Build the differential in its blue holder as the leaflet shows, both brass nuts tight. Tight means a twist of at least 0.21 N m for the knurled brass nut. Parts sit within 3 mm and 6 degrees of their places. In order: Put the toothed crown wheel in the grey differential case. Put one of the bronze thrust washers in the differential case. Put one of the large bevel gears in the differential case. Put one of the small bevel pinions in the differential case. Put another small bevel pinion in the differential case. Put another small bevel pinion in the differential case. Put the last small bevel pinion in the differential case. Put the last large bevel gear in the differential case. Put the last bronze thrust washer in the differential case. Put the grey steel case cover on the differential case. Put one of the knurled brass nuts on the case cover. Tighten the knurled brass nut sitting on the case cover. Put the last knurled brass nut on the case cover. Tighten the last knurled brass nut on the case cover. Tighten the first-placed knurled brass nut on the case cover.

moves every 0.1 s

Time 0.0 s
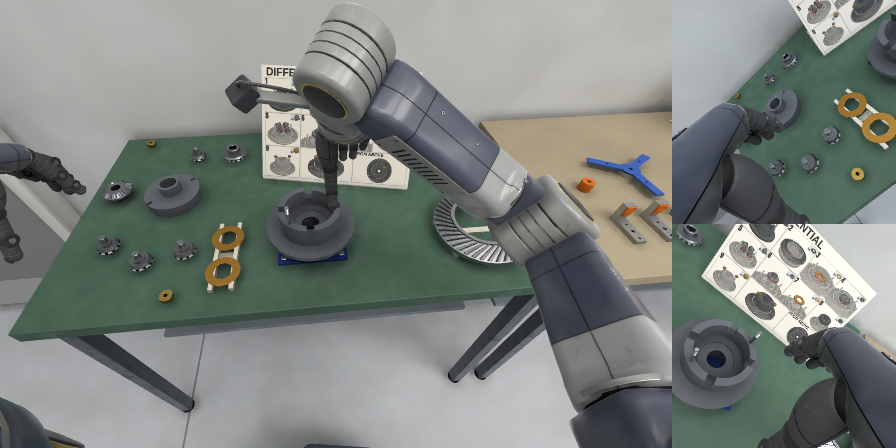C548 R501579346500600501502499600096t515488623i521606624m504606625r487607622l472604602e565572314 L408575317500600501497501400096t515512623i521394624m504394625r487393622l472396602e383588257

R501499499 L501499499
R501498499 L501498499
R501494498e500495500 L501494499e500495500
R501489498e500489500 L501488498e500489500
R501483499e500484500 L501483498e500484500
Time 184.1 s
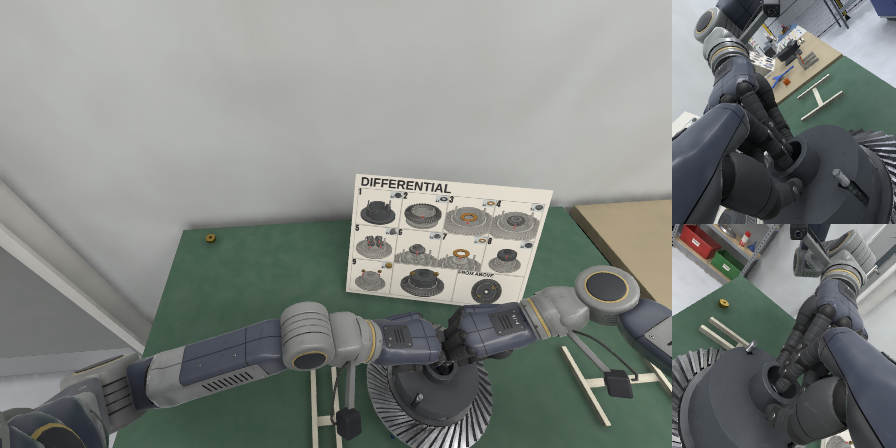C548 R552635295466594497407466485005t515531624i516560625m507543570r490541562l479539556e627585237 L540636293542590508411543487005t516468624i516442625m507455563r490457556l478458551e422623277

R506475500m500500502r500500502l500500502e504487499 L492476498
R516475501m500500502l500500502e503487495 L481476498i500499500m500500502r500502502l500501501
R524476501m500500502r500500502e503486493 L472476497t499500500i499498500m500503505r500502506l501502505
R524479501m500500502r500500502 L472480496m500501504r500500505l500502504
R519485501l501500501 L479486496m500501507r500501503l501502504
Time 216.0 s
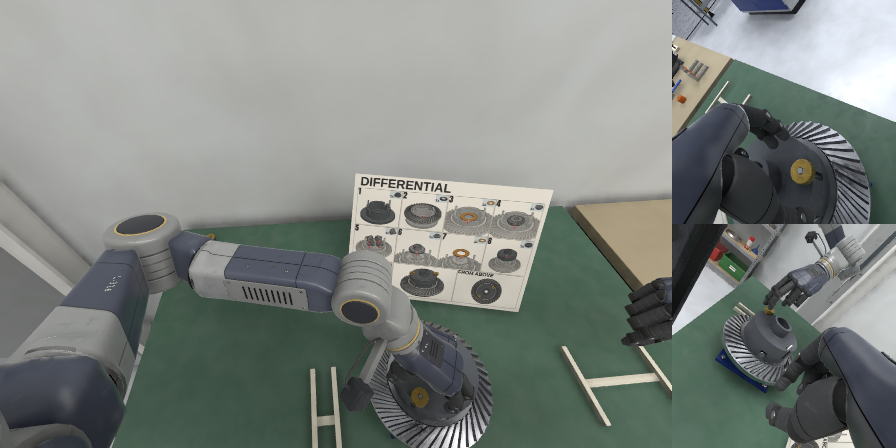C548 R618620298466594496407466485005t515532624i516561625m507543574r490541566l479539560e630571239 L535633283501600500404501529068t515493625i524409626m506412625r490460566l479461559e436588313

L501501496500476500500t500488500i500511500m500512500e501504499
L501505497500486499500t500490500i500512500m500511500e501506498
L500508498500495499500t500498500i500502500m500502500r500500499
L499511499t501485497i499508499m500507498r500500497l500500498
L499513500t500500499i500502500m500501500r499500500l500500501
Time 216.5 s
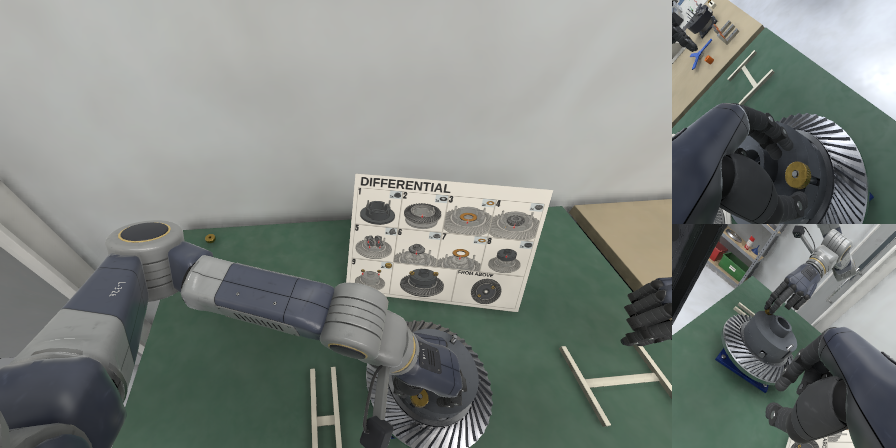C548 R618620298466594496407466485005t515532624i516561625m507543574r490541566l479539560e630571240 L536637282502600501400502506041t515479624i523423625m506424625r491460565l479461559e436591311

L499510499t501486497i500510499m500509498r500500499l500500499
L499506499500500500500t499505501i501501500m500500501r500500501l500500501
Lt500492499i500504499m500503499r500500499l500500499
Lt499508501i500498500m500497501r500500501l500500501
Lt500505501
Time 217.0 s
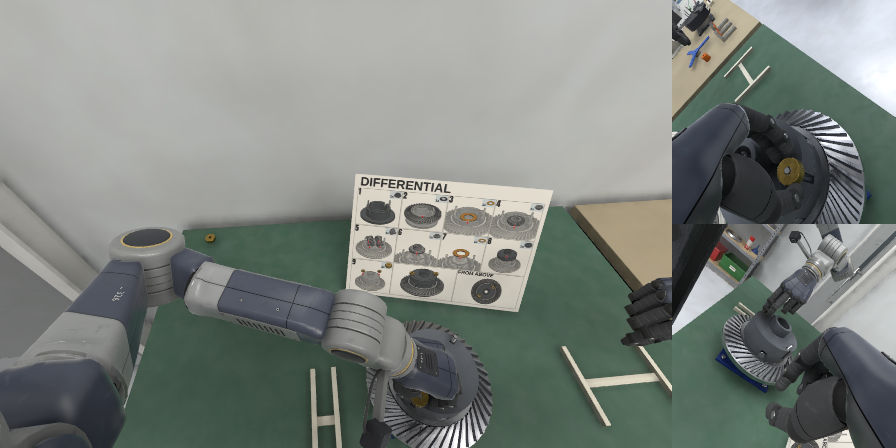C548 R619620298466594496407466485005t515532624i516561625m507543574r490541566l479539560e630571240 L536640282502600500400502506029t515473623i523430625m506429624r490460565l478461559e436593311

Lt500507501i500498501m500498501
hold
Lt500501500
L498499498
hold
L498500498
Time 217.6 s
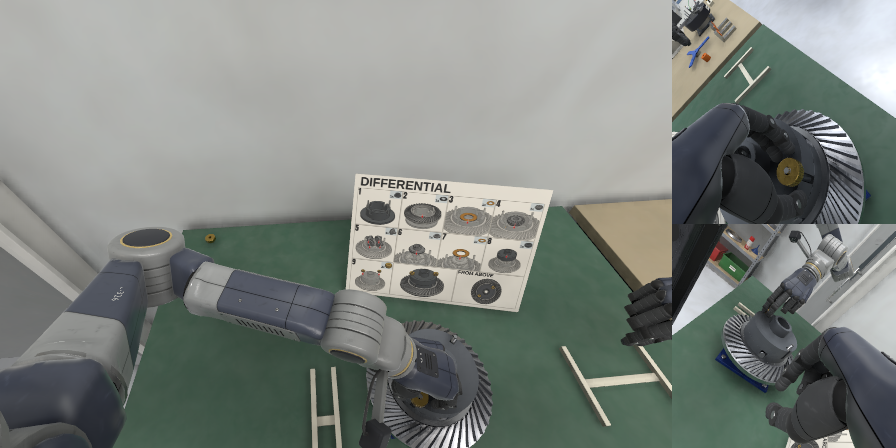C548 R618620298466594496407466485005t515532624i516561625m507543574r490541566l479539560e630571240 L535640282502600500400502506037t515480624i524427626m506427625r490460566l478461560e436593311

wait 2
L499499499t500499500i500501500
Lt500491500i500510500m500509500
Lt500496500i500503500m500502500
Lt501484497i499508498m500507498r500500498l501500498
L498500499500502500500t500496500i500505500m500505500r499500500l501500500
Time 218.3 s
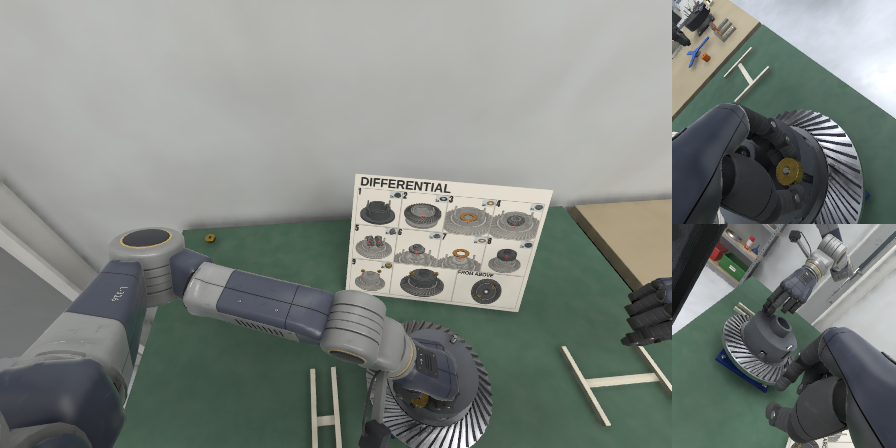C548 R618620298466594496407466485005t515532624i516561625m507543574r490541566l479539560e630571240 L535640282502600500400502506025t515472624i523433625m506432625r490460566l479461559e436593311

L495500498500517500500m500504500
L492500499500533500500t500495499i500503499m500501500
L490501501500539501500t502481494i498510496m500509496r500499498l500500498
L490501504500540500500t504470486i497517493m499517492r501500497
L492501505500541500500t504471486i497519493m499521491l501500497
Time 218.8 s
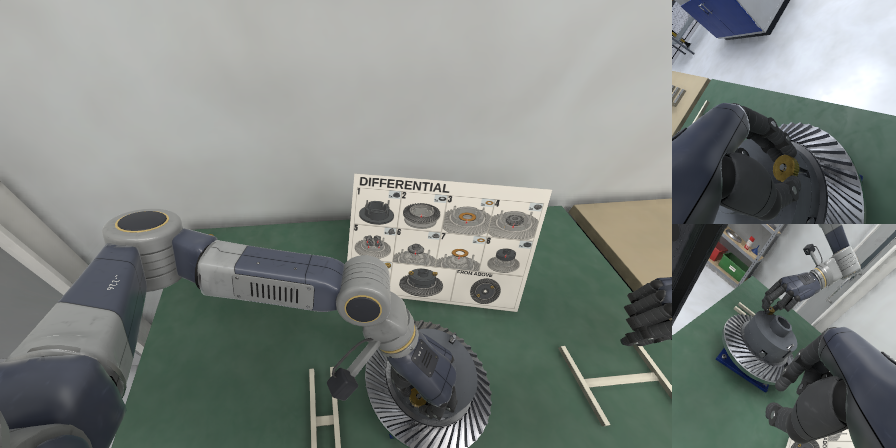C548 R618621298466594496407466485005t515532624i516561625m507543574r490541566l479539560e629571240 L533640282502600500418502557019t516464622i524432626m506429626r490459564l479461558e436587313

L495501505500542501500t503475488i497520493r500500497l501499497
L497500506501542501500t501478490m500524490r500500497
L498500506501538500500r500500497l500500498e539493503
L498500505501524500500r500500497l500500498
Ll500500498
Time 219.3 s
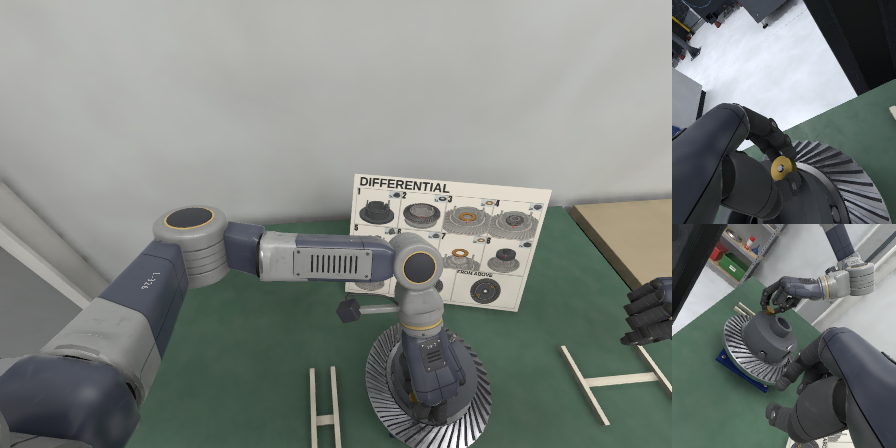C548 R618621299466594497407466485005t515532624i516561625m507543574r490541566l479539560e629571240 L533640284502600498471502596015t517462622i524436625m504429626r490460560l479460554e452586315

Li498516494r500499497l500499498
L497500504501500501500
hold
L498500503t499484493i497510497m501518493l500499499
L501500499t499494498i499503499m501507498l501500500
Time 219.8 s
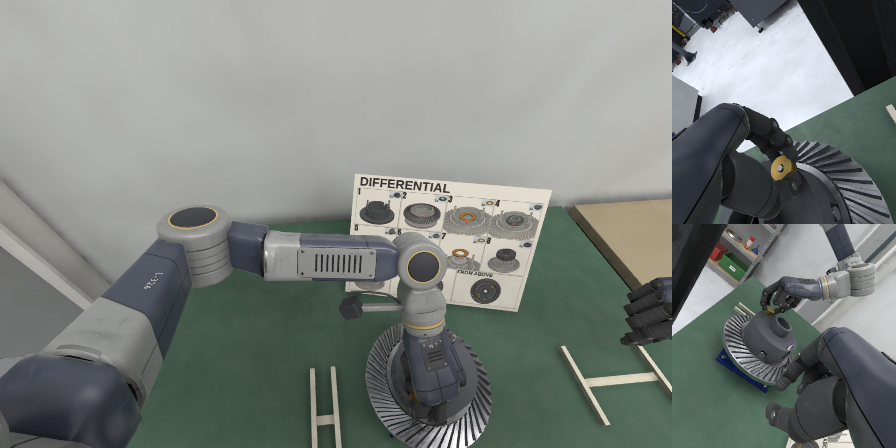C548 R618621299466594497407466485005t515532624i516561625m507543574r490541566l479539560e630571240 L533640284501600498472502596014t517462622i525437624m504429626r491459557l479459552e453586315

L505500494501499500500t500501500i500499500m500499500r500500501l500500501
L505500494501498500500t500501500i500498500m500497500l500501501
L504500495500494500500t499501499i500496500m500495500
L503500496500478500500t499501499i500496500m500495500e483502500
L501500497500462500500t496508501i499493501m501497500r500500502l501501502e467502500
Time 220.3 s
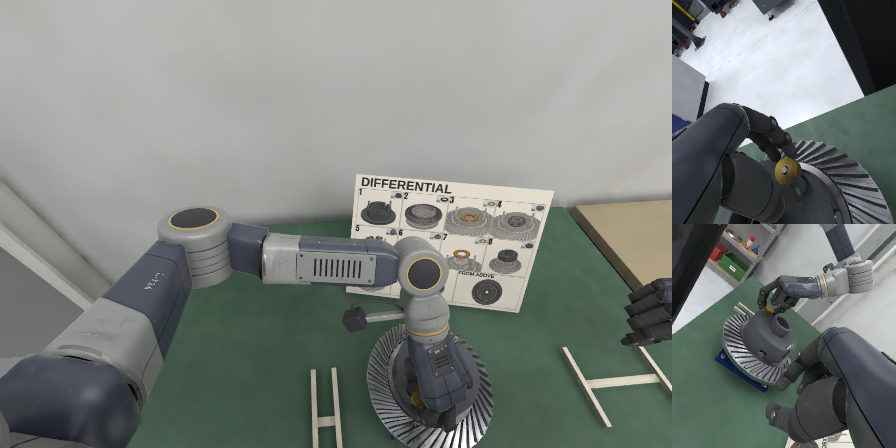C548 R619621298466594496407466485005t515532624i516561625m507543574r490541566l479539560e630571239 L535640282501600499457501590026t519470623i525433624m504425625r491459558l478460553e452586314

L499500497500454499500t495510501i499495501m502501500r500501504l500501504
L498500498500453499500t495511502m502503500l500501503
L498499498500455500500t498506501r500502503e475510493
L499499498500458500500t500501501i500499500r500500502l501500502e483530485
L501498499500471499500r500500502
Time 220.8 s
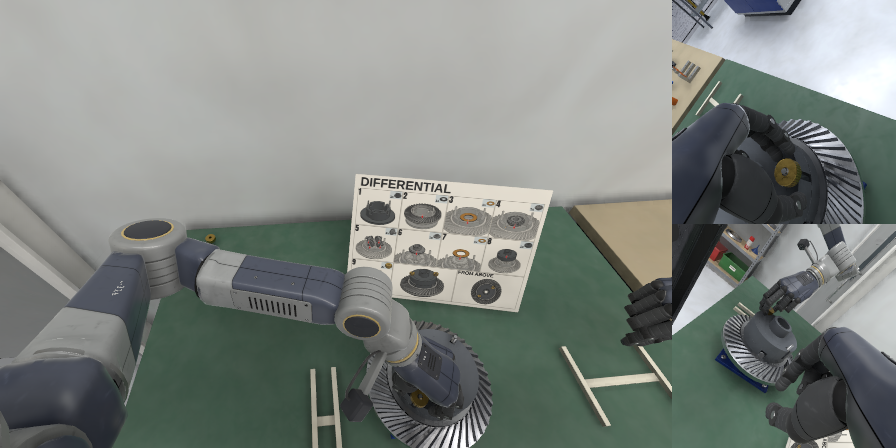C548 R619620298466594497407466485005t515532624i516561625m507543574r490541566l479539560e630571239 L535640281501600500404501529038t514481625i524428625m506427625r491461563l478461557e437592311

L500498500500488499500
Lr499500502l500500502
hold
L499500499500500500500
Lr500499501
Lt500494500i500507500m500507500
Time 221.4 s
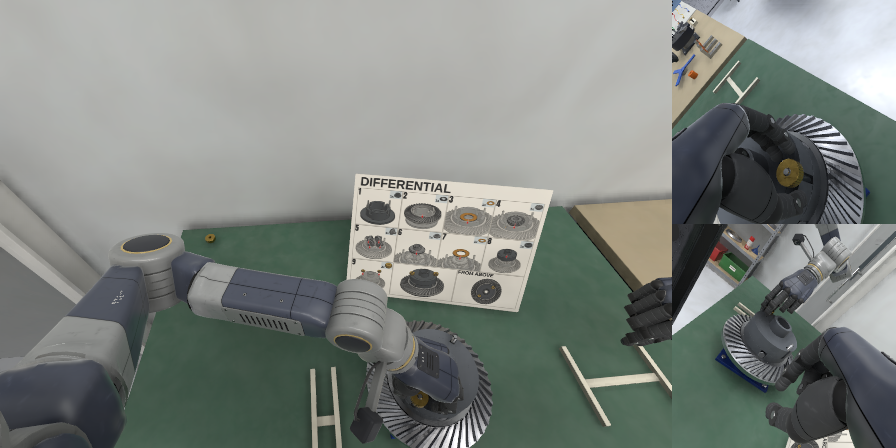C548 R618620298466594496407466485005t515532624i516561625m507543574r490541566l479539560e630571240 L536640281502600500402502519037t515479625i524427625m506427625r490460566l479461559e436595310

Li500511500m500511500
L499500499t500494500i500505500m500506500
Lt500494500i499505500m500506500
L497500499500506500500t500496499m500503499
L494501500501523501500t501484495i499509497m500509496r500500498l500500498
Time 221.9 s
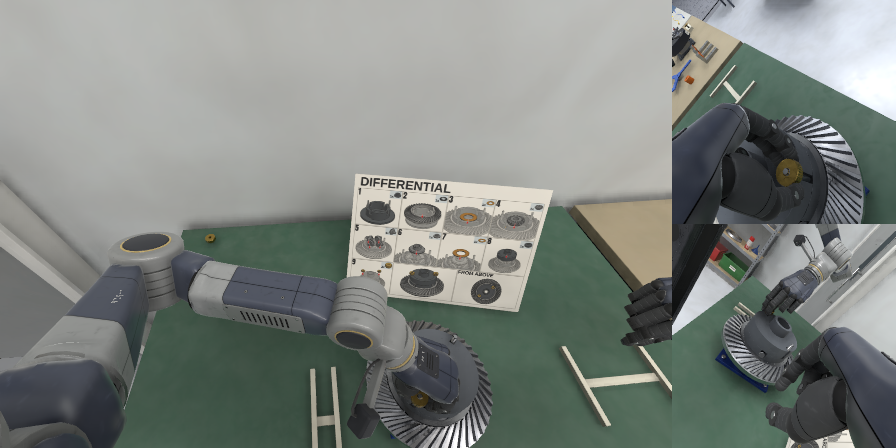C548 R618620298466594496407466485005t515532624i516561625m507543574r490541566l479539560e630571240 L535640282502600500404502526022t515472625i524435626m506434626r490460566l479461560e436594310

L491501501501538501500t502476491i498513495m499513494r500500497l501500497
L490500503500543500500t502476491i498516494m499516493
L490499504499544500500t501475490i497521493m500520492r500500497l501499497
L491500505500545501500t500473488i496525491m500522490r500500497
L493500504500538501500m501523489l500500498
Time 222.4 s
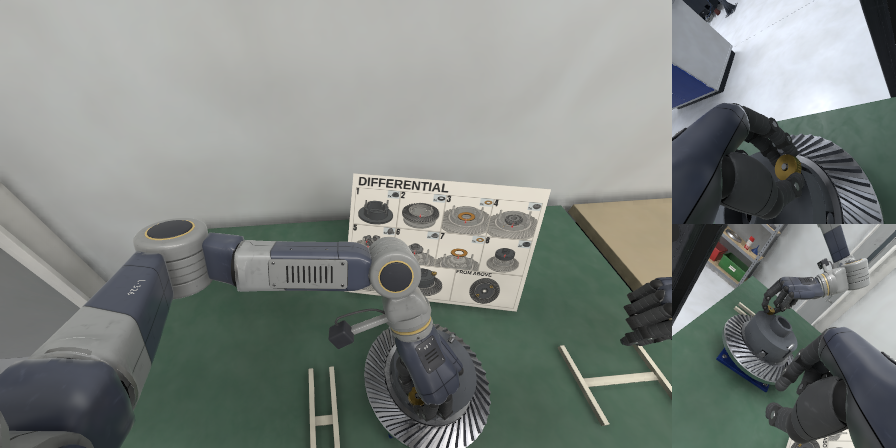C548 R618621298466594497407466485005t515532624i516561625m507543574r490541566l479539560e629571240 L533640283502600499450502587016t520464623i524434626m504432626r490460561l479460555e444591313

L493499504500521501500t496477489i496524491m501521490r500500497l500500498
L494499505501507501500t496479491i498522492m502520491l500500498
Lt494481491i498521492r500499497l500499498
Lt494483493i496516494m502521491r500499497l500499498
L497499503t497490496i498509497m501513495r500500499l500500499
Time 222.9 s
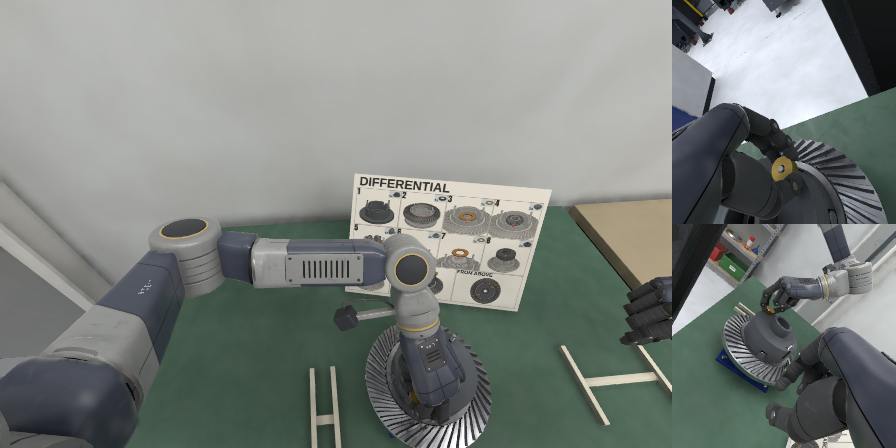C548 R618620299466594497407466485005t515532624i516561625m507543574r490541566l479539560e630571240 L533640283501600498460503592014t517463622i524438625m505430627r490459558l479459552e449590314

L501500499501499501500t500498500i500502500m500503500r500501501l500501501
L506499497501498500500t502501500i501497501m499500500
L505498497501498500500t502501500i501495501m499498500
L503495497501498500500t500502499i500495500m499496499r500500501
L502489497t499506500i500493500m499494500r500500502l500500501e501492503
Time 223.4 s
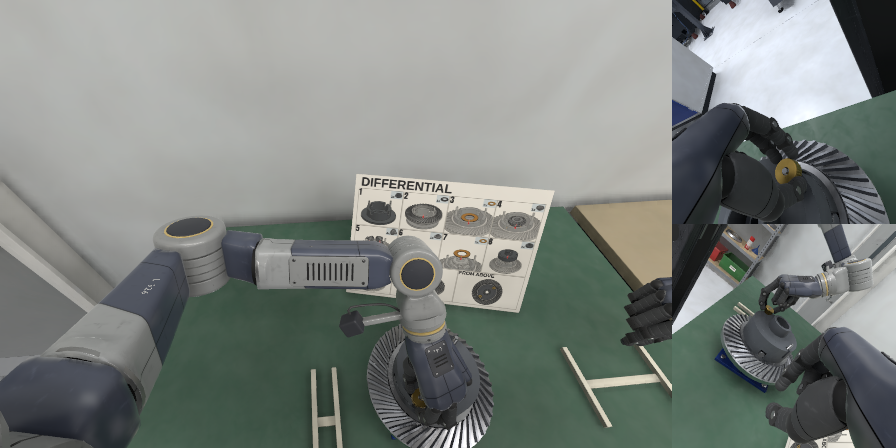C548 R619620298466594496407466485005t515532624i516561625m507543574r490541566l479539560e630571239 L535639282501600499457501591024t520469623i525434625m504427626r490460559l478461553e452590313

L501483497t496514500i499489499m501493499r500500503l500500502e502489504
L499479497500502500500t495514501i499491500m502497499r500499503e503489504
L498477498t497510501r500499503e504491503
L498480499500502500500t498503501r500499503l501500502e504490503
L499485500m501501500r500500502
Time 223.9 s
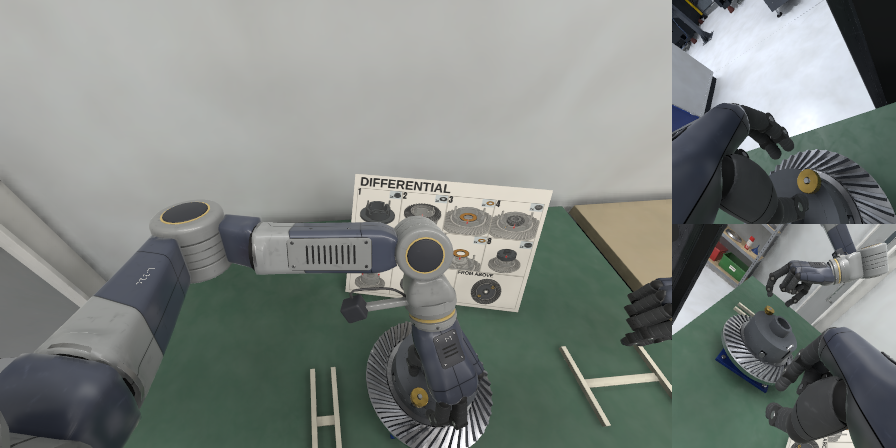C548 R618620298466594496407466485005t515532624i516561625m507543574r490541566l479539560e630571239 L535628282501600499460501592045t515483624i524424625m506423626r490459564l479461556e453584315

L499493499500501500500r500500502
Ll500500502
L499500499r500500501
Ll500500502
L499501499500493500500t500497500i499501500m500501500
L498505500500475500500t501487497i499506499m500506498r500500499l501500500
